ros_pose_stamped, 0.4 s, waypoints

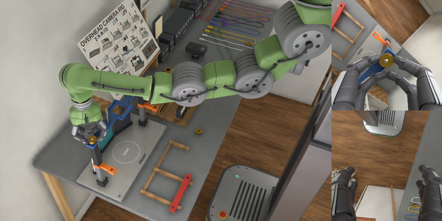R 84 -367 192, -1 0 -100, 98 17 -1, 126, tips 18 -74 147, 18 74 147, -18 74 147, -18 -74 147. L 595 441 278, 0 0 -100, 76 65 0, 23, tips 18 19 146, 18 -20 146, -18 -6 142, -18 6 141. Base. Camera 89 952 1133, 29 -62 -73, -90 -43 0
right_pose: {position: {x: 0.0844, y: -0.3675, z: 0.1916}, orientation: {x: -0.643, y: -0.766, z: 0.002, w: 0.002}}
right_gripper: {position: 0.1261}
right_thumb: {thumb_x: 0.0184, thumb_y: -0.0739, thumb_z: 0.1467}
right_index: {index_x: 0.0184, index_y: 0.0737, index_z: 0.1467}
right_middle: {middle_x: -0.0184, middle_y: 0.0737, middle_z: 0.1467}
right_ring: {ring_x: -0.0184, ring_y: -0.0737, ring_z: 0.1467}
left_pose: {position: {x: 0.5947, y: 0.4413, z: 0.2784}, orientation: {x: -0.419, y: -0.908, z: -0.001, w: 0.001}}
left_gripper: {position: 0.0227}
left_thumb: {thumb_x: 0.0181, thumb_y: 0.0186, thumb_z: 0.1464}
left_index: {index_x: 0.0184, index_y: -0.0201, index_z: 0.1464}
left_middle: {middle_x: -0.0184, middle_y: -0.0064, middle_z: 0.1417}
left_ring: {ring_x: -0.0184, ring_y: 0.0062, ring_z: 0.1414}
base: {forward: 0.0000, left: 0.0000, turn_left: 0.000}

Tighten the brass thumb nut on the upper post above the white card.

right_pose: {position: {x: 0.0842, y: -0.3676, z: 0.1915}, orientation: {x: -0.643, y: -0.766, z: 0.002, w: 0.001}}
right_middle: {middle_x: -0.0184, middle_y: 0.0736, middle_z: 0.1467}
right_ring: {ring_x: -0.0184, ring_y: -0.0736, ring_z: 0.1467}
left_pose: {position: {x: 0.5790, y: 0.4367, z: 0.2780}, orientation: {x: -0.779, y: -0.627, z: -0.001, w: -0.001}}
left_gripper: {position: 0.0080}
left_thumb: {thumb_x: 0.0179, thumb_y: 0.0051, thumb_z: 0.1414}
left_index: {index_x: 0.0184, index_y: -0.0003, index_z: 0.1385}
left_middle: {middle_x: -0.0184, middle_y: -0.0022, middle_z: 0.1393}
left_ring: {ring_x: -0.0184, ring_y: 0.0019, ring_z: 0.1393}
base: {forward: 0.0000, left: -0.0001, turn_left: 0.000}
